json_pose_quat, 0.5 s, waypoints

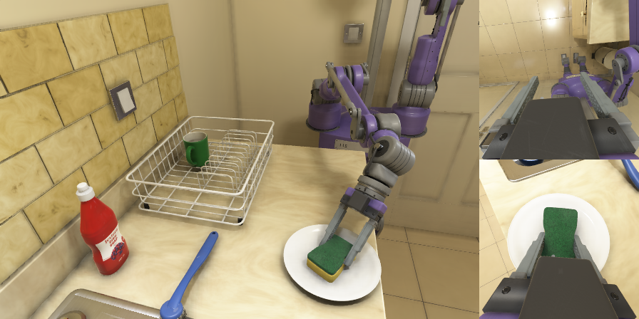R 806 -114 27, 59 -39 -70, -56 -83 0, 50. L 289 158 411, 0 0 -100, 0 -100 0, 80. Camera 1268 -158 536, -81 -28 -52, -29 96 -7
{"right": {"position": [0.806, -0.114, 0.027], "rotation": [0.111, 0.883, -0.270, 0.368], "gripper": 0.050}, "left": {"position": [0.289, 0.158, 0.411], "rotation": [0.000, 1.000, 0.000, 0.000], "gripper": 0.080}}

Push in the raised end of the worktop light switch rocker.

{"right": {"rotation": [0.111, 0.883, -0.270, 0.366], "gripper": 0.080}}
